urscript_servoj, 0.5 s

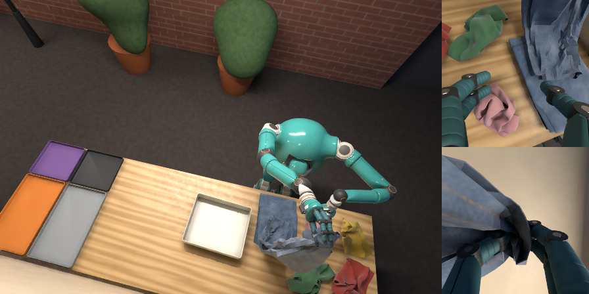R joints 125 36 -56 43 -148 27 -136, 699 -62 1658, 88 25 40, -41 0 91, 1, tips 0 -9 143, 12 9 148, -12 10 149. L joints 77 70 -55 129 -113 75 -32, 463 151 1033, 52 -21 -83, -35 -94 1, 72, tips 0 45 145, 12 -44 147, -12 -44 146. Torso joints 483. Base. Camera 904 -411 2483, -48 -7 -87, -23 97 5
servoj([2.1881, 0.6318, -0.9775, 0.7510, -2.5903, 0.4635, -2.3777]) # right
rq_move(253) # right
set_thumb([0.000, -0.009, 0.143]) # right
set_index([0.012, 0.009, 0.148]) # right
set_middle([-0.012, 0.010, 0.149]) # right
servoj([1.3358, 1.2260, -0.9672, 2.2598, -1.9653, 1.3125, -0.5528]) # left
rq_move(109) # left
set_thumb([0.000, 0.045, 0.145]) # left
set_index([0.012, -0.044, 0.147]) # left
set_middle([-0.012, -0.044, 0.146]) # left
set_torso([0.483])
set_base([0.000, 0.000, 0.0000])

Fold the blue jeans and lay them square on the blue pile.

servoj([2.1562, 0.6848, -0.9703, 0.8900, -2.5960, 0.5605, -2.3372]) # right
rq_move(255) # right
set_thumb([0.000, 0.014, 0.132]) # right
set_index([0.012, -0.015, 0.135]) # right
set_middle([-0.012, -0.015, 0.136]) # right
servoj([1.4731, 0.8225, -1.0889, 1.9588, -1.9283, 1.5375, -0.3681]) # left
set_thumb([0.000, 0.046, 0.145]) # left
